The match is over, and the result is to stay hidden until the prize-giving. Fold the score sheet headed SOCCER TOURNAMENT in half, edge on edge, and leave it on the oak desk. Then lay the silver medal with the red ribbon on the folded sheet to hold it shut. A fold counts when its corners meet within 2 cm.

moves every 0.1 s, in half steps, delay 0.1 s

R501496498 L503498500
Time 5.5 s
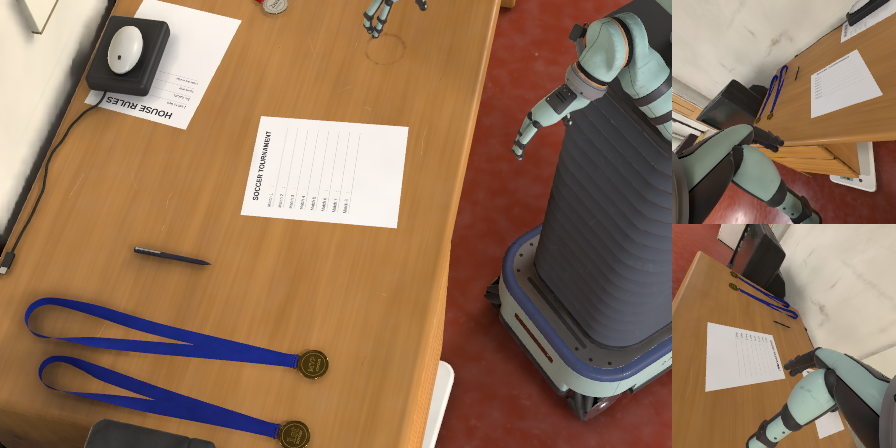C560 R510817536500600500415500448081t513490603i518589604m503589605e553748614 L565825479500600500585500552080t513510603i518411604m503410605e639819455

R501502498 L501502498e494504492
R503514500e498514499 L501514498e484514479
R503530500e497524497 L501530498e479530472
R501542498e494536498 L501542498e476540469
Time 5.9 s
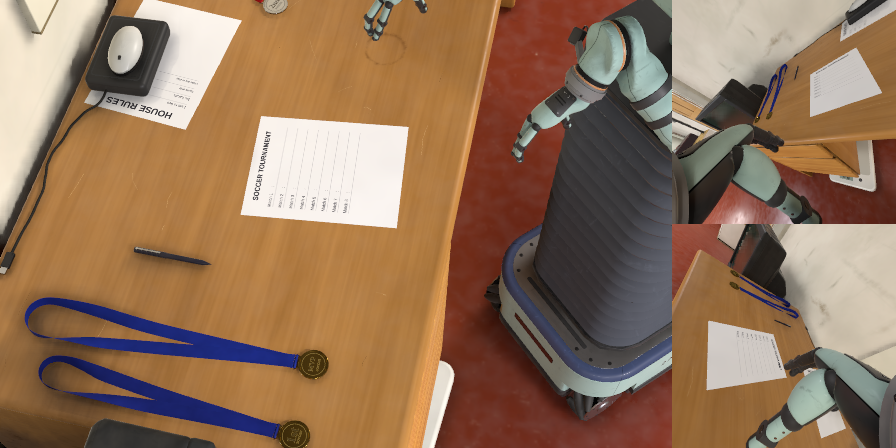C560 R510820537500600500415500448081t513490603i518589604m503589605e553749614 L566828479500600500585500552080t513510603i518411604m503410605e637820452

R500550497e495546496 L501550498501500498500e476542467
R501546498e495542496 L501546498e479540472
R503538500e494532498 L501538498e483540483
R503536500500500500500e493530496 L503536500e483540486
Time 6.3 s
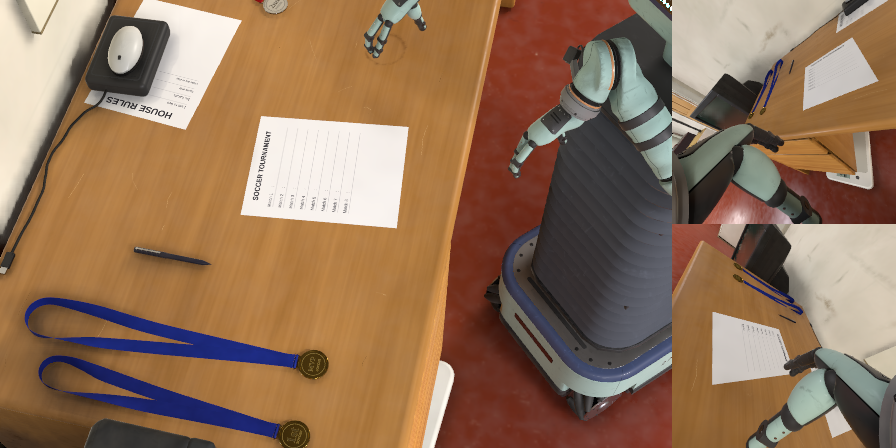C560 R510831536500600500415500448081t513490603i518589604m503589605e552759614 L565839479501600500585499552080t513510603i518411604m503410605e632829445

R503538500e493532496 L503538500e483540486
R501536498e493530496 L503536500e490542494
R503534500e495528496 L503534500e494544500
R504530498e497528497 L503534500e492544501
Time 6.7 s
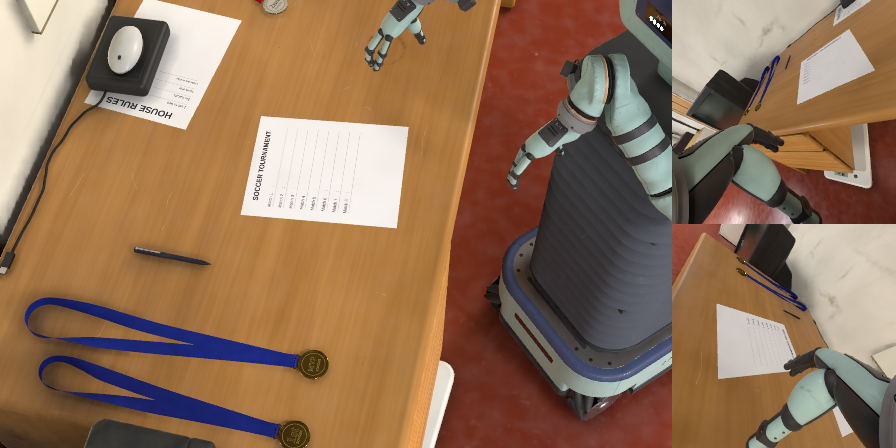C560 R510841536500600500415500448081t513490603i518589604m503589605e551767613 L565849479501600500585499552080t513510603i518411604m503410605e629840442

R504522498e500526500 L503524500499500502500e494546508
R503510500e506522502 L503510500e492532509
Re508514506
hold
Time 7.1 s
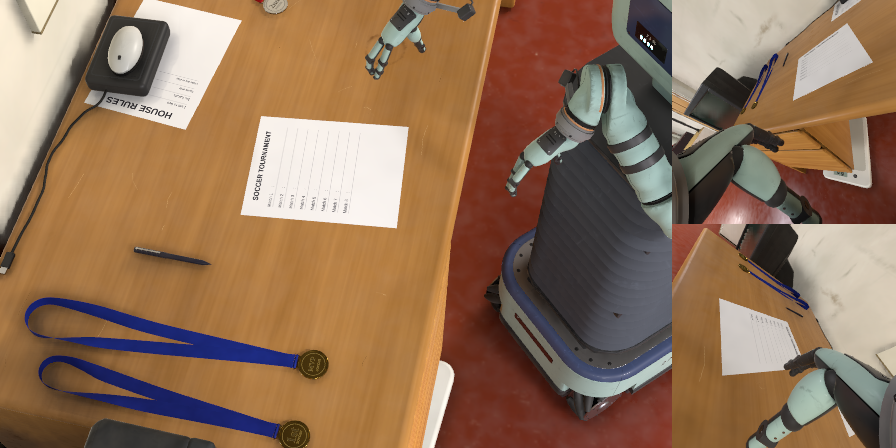C560 R510844536500600500415500448081t513490603i518589604m503589605e551771613 L565852479500600500585500552080t513510603i518411604m503410605e628847443

L503498500
hold
hold
Rm500499500
Ri498500500m500484499
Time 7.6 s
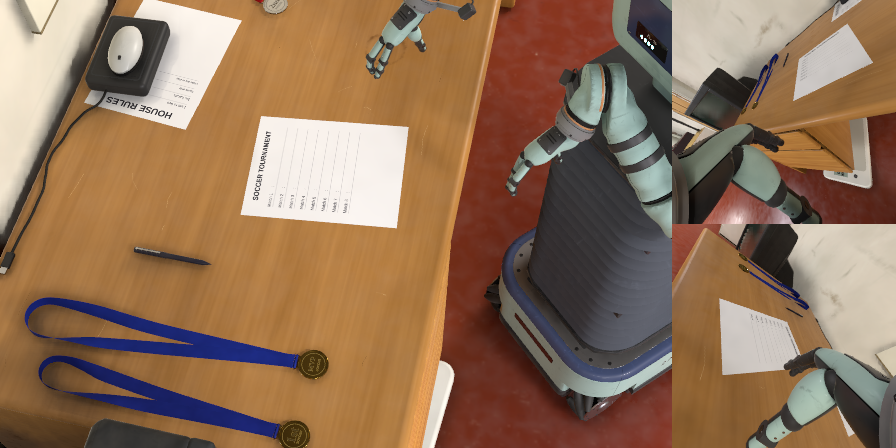C560 R510844536500600500415500448081t513490603i518589604m503589605e552772614 L565852479500600500585500552080t513510603i518411604m503410605e628847443

Ri496500500m500463488
Ri496500500m501454468
Ri497500500m502466463 L503498500
hold
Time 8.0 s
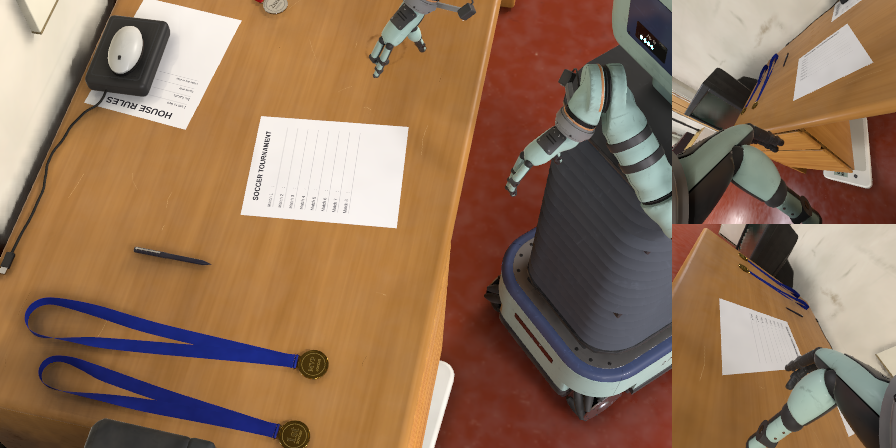C560 R510844536500600500415500448065t513490603i514589604m504545584e552772613 L565852479500600500585500552080t513510603i518411604m503410605e628847443

hold
Rm500499494
Lm500501500
R493500484500504503500t500506501i500495501m500500497 L489494488499506504500t500494501i500506501m500506500
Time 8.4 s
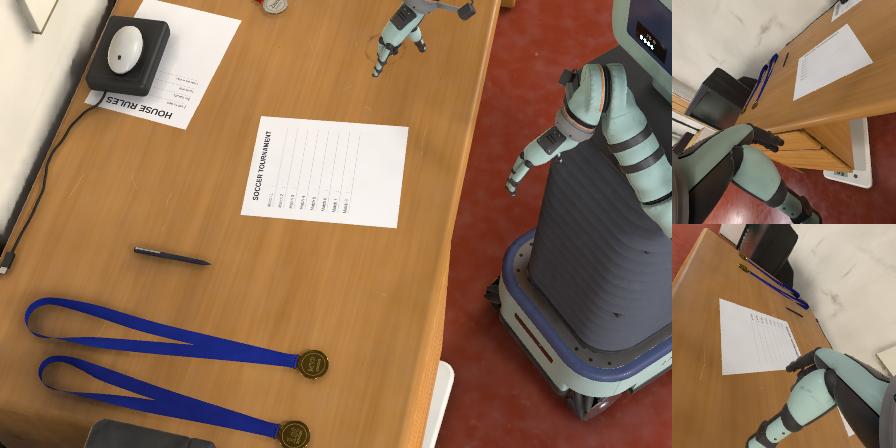C560 R510844536500600500415500448061t513489603i513589604m505537564e552772613 L565852479500600500585500552080t513510603i518411604m503411605e628847443

R476508457500508503500t500511501i500489501 L466488472499514510500t500489501i500511501m500512500
R464514434500512500500t500512501i500488501 L446484455500520513500t500488501i500512501m500512500e439460392
R459516418500514500500t500512500i500487500 L434480442498524514500t500488500i500511500m500512500e432436370
R458516413499514502500t500509500i500497500 L428476437500526516500t500489500i500511500m500512500e439418365
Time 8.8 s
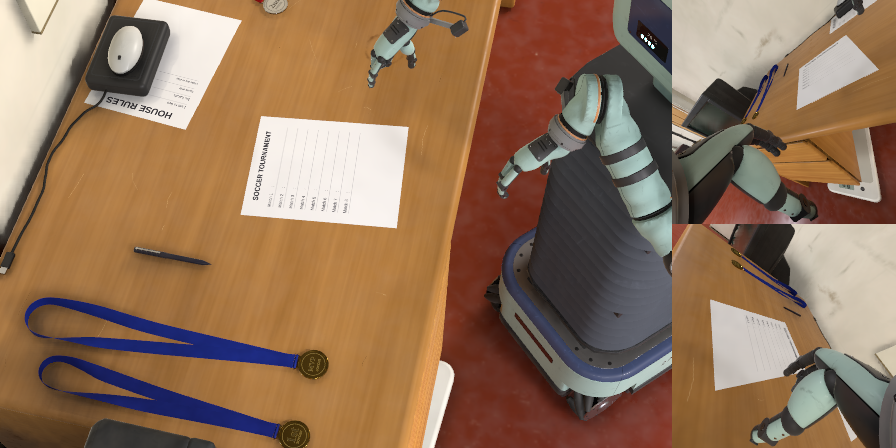C560 R505847528500600500412500453046t513499605i513578605m505537562e545784609 L558850474494600499590506544066t513500605i518422606m503421605e620842430

R458514413499514502500t500510500i500490500m500500499 L426474435501528517500t500488500i500510500m500512500e455410373
R459514416499516502500t500503500i500497500m501500500 L426474435500530518500t500488500i500511500m500511500e472410390
R460514417499516502500t500505500i500494500m501500500 L426474435499528520500t500495500i500502500m500501500e488416409
R459514418500516503500t501519497i501482497m500500498 L425474434500528518500t501484497i500510498m500505499
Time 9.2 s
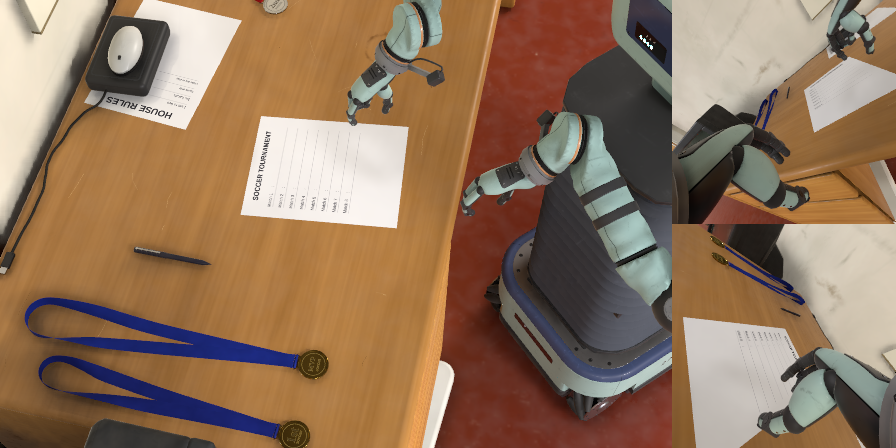C560 R494852507500600500407500464030t513510605i513568605m506537562e532809586 L539845458480598501596519522036t513485605i518436606m503437605e609820398

R457516417499516504500t500503500i500495500m499500500 L423474436500530518500t500498500i500503500m500503500
R459520424497514503500t500495500i500505500 L425476434499530520500t500493499i500507499m500505499
R466524435499512502500 L425476434499530520500t499504501i500498501m500501501
R476530457499510502500 L425476434500530518500i500498500e496442468
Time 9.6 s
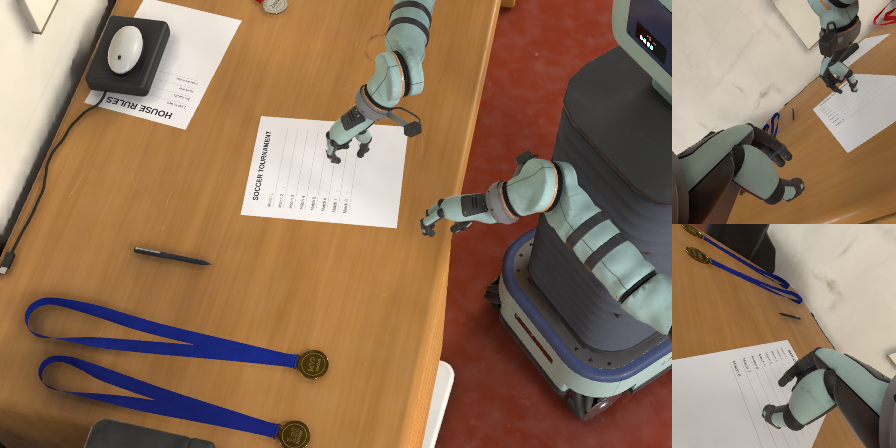C560 R485856491499600500404499474021t513516604i513562605m505537562e528816570 L523841446470595505595530503025t513479604i518441605m503440605e609809389

R488536480 L426476435500528518500m500499500e488440477
R495536493 L429476438500526518500t500502500
R500532500 L431478442499526517500
R500520503 L442482448498524514500
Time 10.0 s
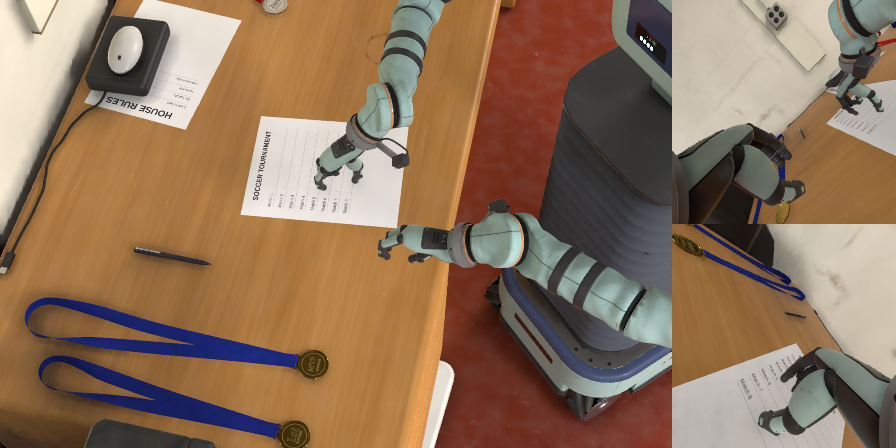C560 R481865484499600500403499478029t513511604i513568605m505537562e529820561 L504835431458590513588544480029t512481604i518439605m503440605e605793384

R500508503 L452484457500518513500
L469486469499510510500
hold
hold
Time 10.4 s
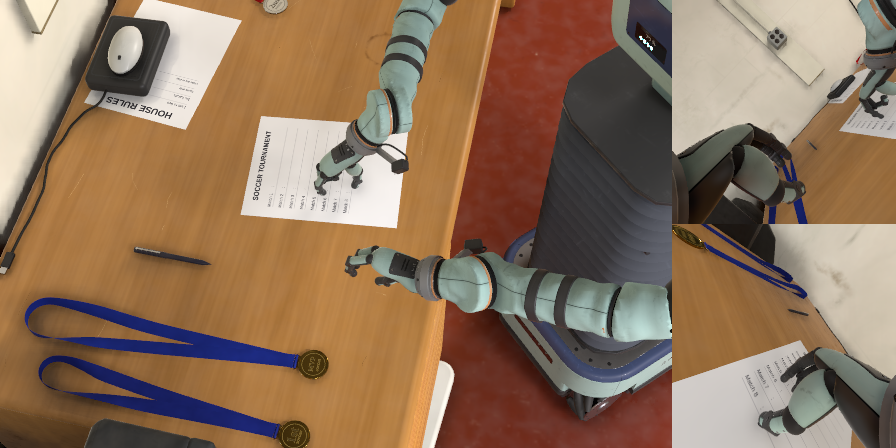C560 R481867484499600500403499478029t513511604i513568605m505537562e529821561 L494833424453587517581550470030t512482604i518439605m503439605e599783386

L504498501
hold
R503496500
R504494501 L504496501
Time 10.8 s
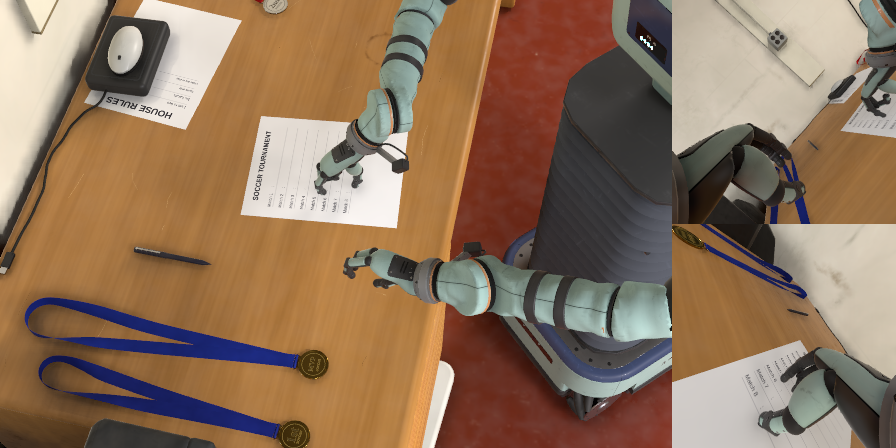C560 R481867485499600500402499478029t513511604i513568605m505537562e529821561 L494833423453586517581550470030t512482604i518439605m503439605e599783386

hold
hold
hold
hold
R500502500 L503496503
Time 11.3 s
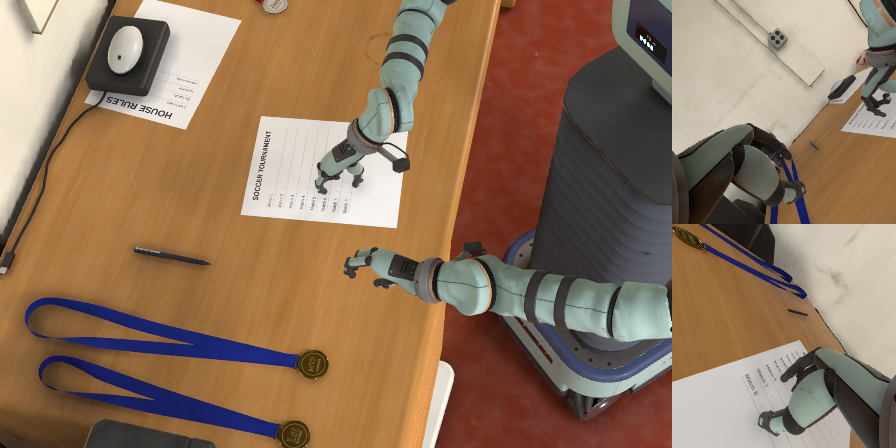C560 R482866485499600500402499478029t513511604i513568605m505537562e529821562 L494833423453586517581550470030t512482604i518439605m503439605e599783385

hold
R503498500
R508498496
R515500489
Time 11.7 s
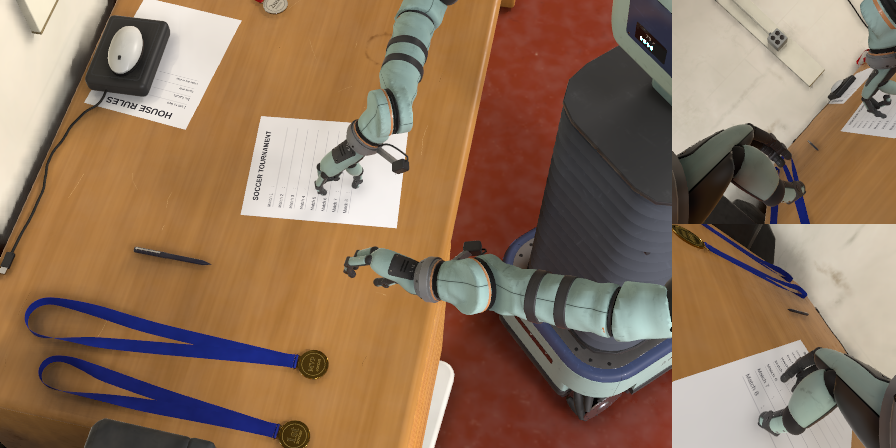C560 R482867484499600500402499478029t513511604i513568605m505537562e529821561 L494832424453586517581550470030t512482604i518439605m503439605e599783385

R523502482
R526502478
R533500473
R540500465
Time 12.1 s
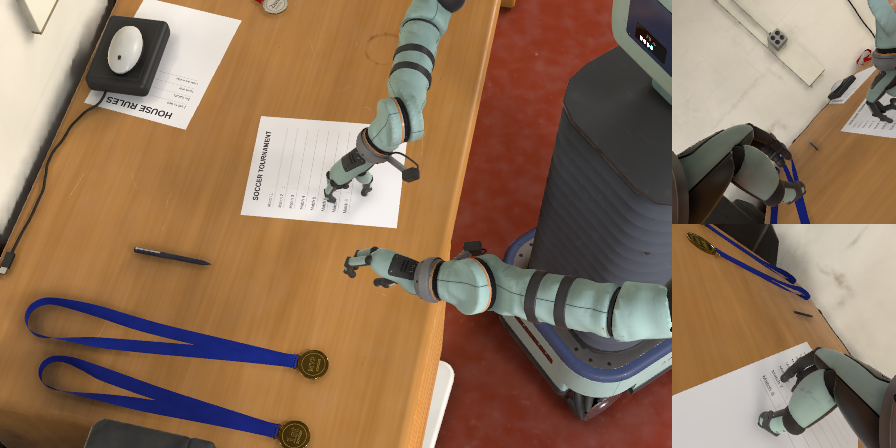C560 R487868479499600500403499478029t513511604i513568605m505537562e531824557 L494832423453586517581550470030t512482604i518439605m503439605e599783385

R545500459
R550500456
R552500457
R550502456
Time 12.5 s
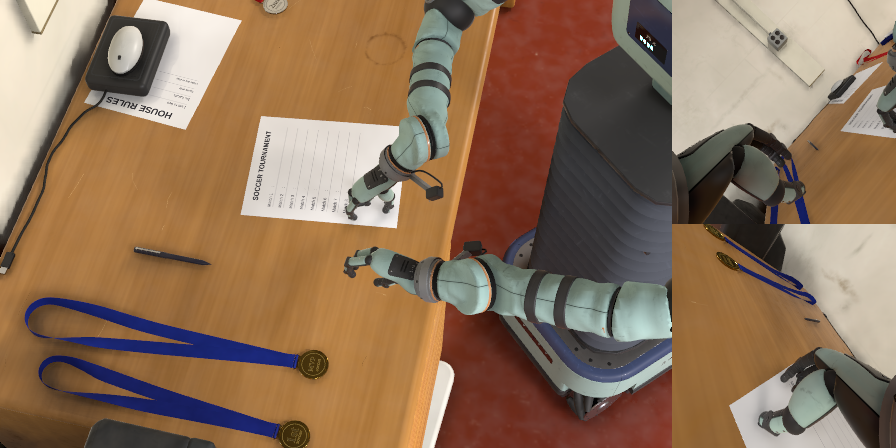C560 R496869471499600500402499478029t513511604i513568605m505537562e534828552 L494832423453586517581550470030t512482604i518439605m503439605e599783385

R546502460
R541504467
R533502473
R526502478
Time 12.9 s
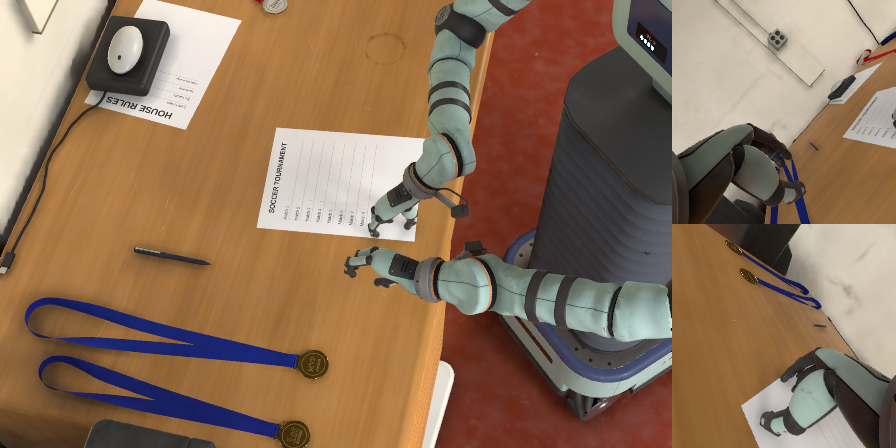C560 R506869462499600500402499478028t511512604i513568605m505537562e539832542 L495832423453586517581550470030t512482604i518439605m503439605e599783385

R517502486t502498501
R509502495
Rt503498501
R502504501
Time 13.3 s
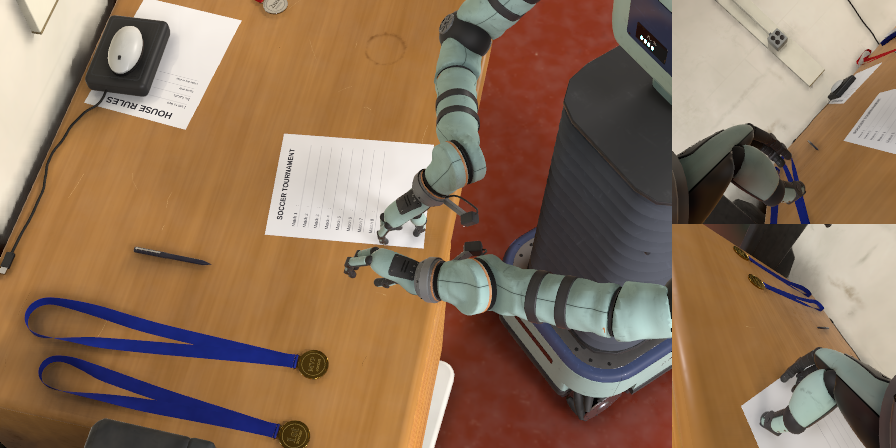C560 R508869460499600500403499478028t511512604i513568605m505537562e540833540 L495832423453586517581550470030t512482604i518439605m503439605e599783385

Rt504497500
R508504499
R521502497t504497500
R532502496
R540504492
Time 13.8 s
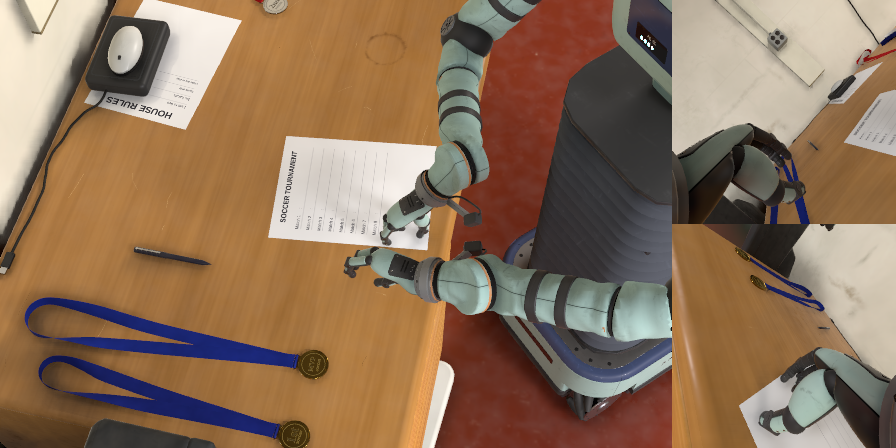C560 R510869459499600500403499478028t513511604i513568605m505537562e541834539 L495832423453586517581550470030t512482604i518439605m503439605e599783385

R547504490t502496500
R552502491t502496501
R549504491
R542504491
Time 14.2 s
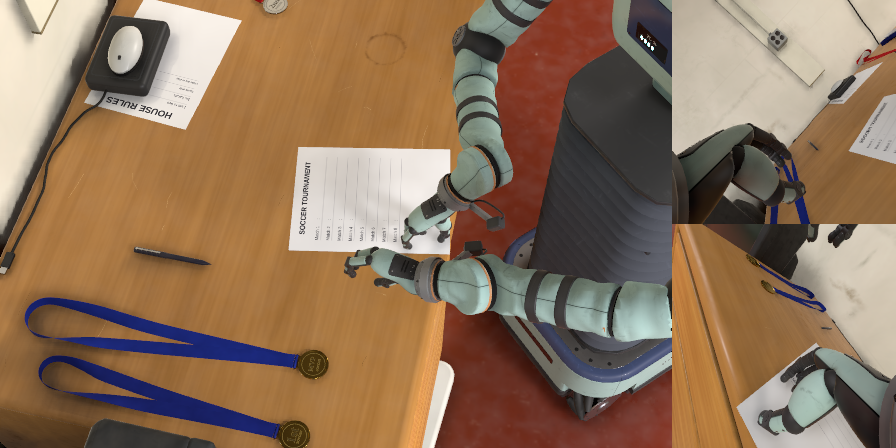C560 R520869457499600500402499478029t514511604i513568605m505537562e546837537 L495832423453586517581550470030t512482604i518439605m503439605e599783385

R528502495t501497500
Rt498502499i500496500
R503502503500500500500t498514498i501485499m500500499
Rt500526495i503474495m500500497
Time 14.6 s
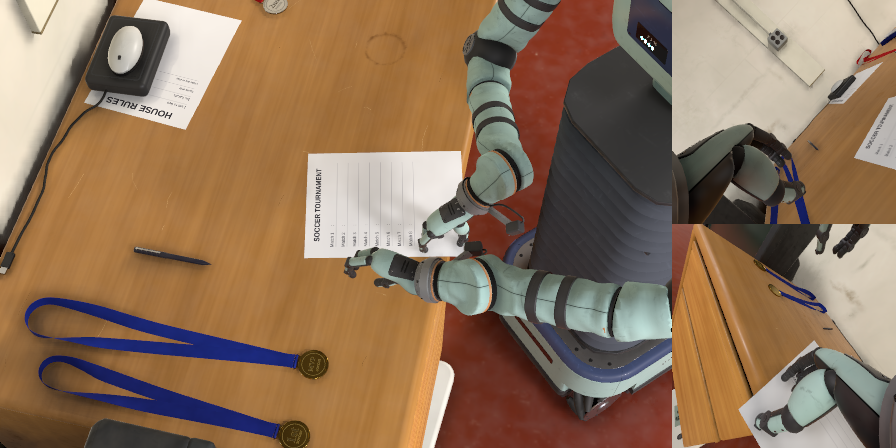C560 R525869456498600500402498478031t514509605i513569605m505537562e550839535 L495832423453586517581550470030t512482604i518439605m503439605e599783385

Rt501525495i503474494
Rt500513497i501486497m500500497
Rt499504500i499500502m500500497
Rt498485504i497519505m500499503 L502498501
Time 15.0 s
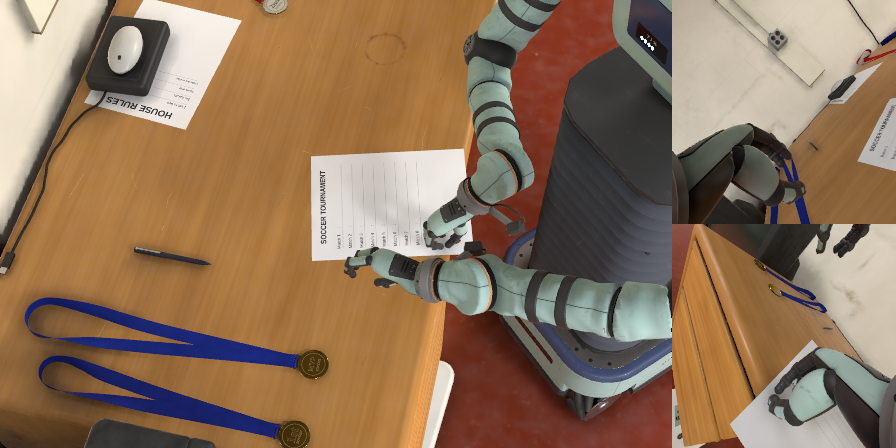C560 R526870456498600500402498478000t514532601i515543601m505537558e550839535 L495832423453586517581550470030t512482604i518439605m503439605e599783385

Rt499476504i498523504m500500505
R502500501t499473502i499523502
Rt499476500i499519501
Rt500494500i500515500
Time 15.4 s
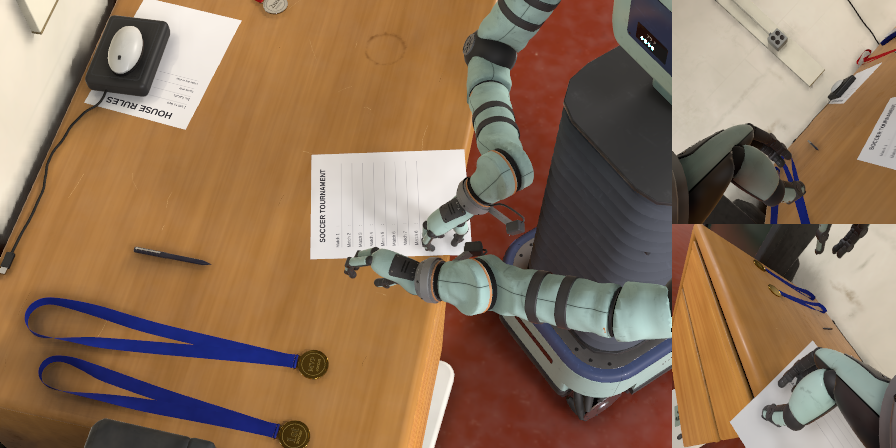C560 R526869456498600500402498478023t513513605i513561605m505536562e550839535 L495832423453586517581550470030t512482604i518439605m503439605e599783385

Rt500503500i500511500
Rt500506500
Ri500503500
Rt500502500i499500500
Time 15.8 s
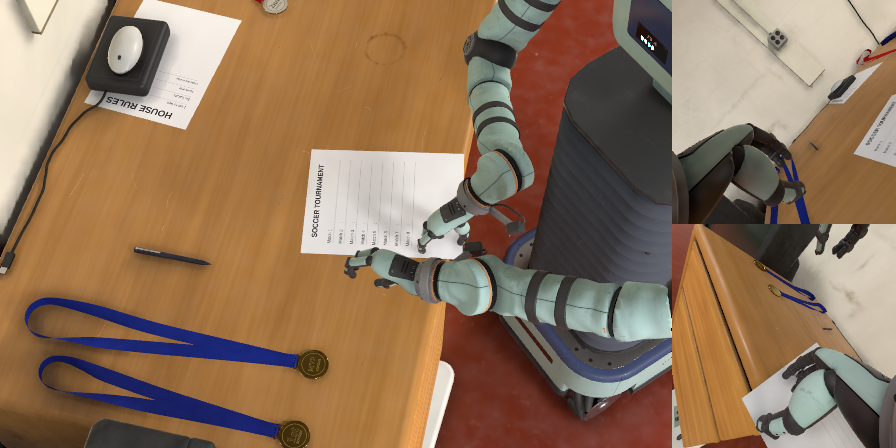C560 R526870456498600499402498478034t513509604i513575605m505537563e550839535 L495832423453586517581550470030t512482604i518439605m503439605e599783385

Ri500498500
R502500501501500498500t500501500i500497500
R504502498501500496500i500495500
R508502494502500494500i500494500
R511502493502500494500i501493500
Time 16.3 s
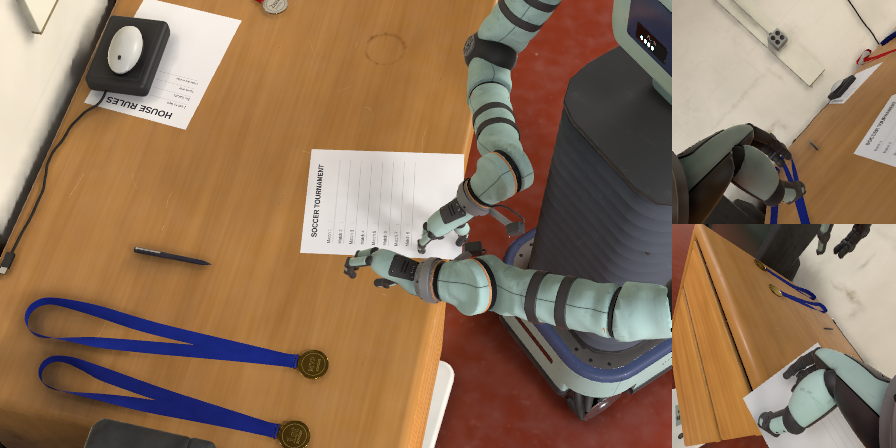C560 R526869455499600500402500478033t513510604i511574605m505537563e551840534 L495832423453586517581550470030t512482604i518439605m503439605e599783385

R511502493501500493500i501492501
R511502493501500493500i502491501
R509502495i502491501
R506504500501500496500i502491500
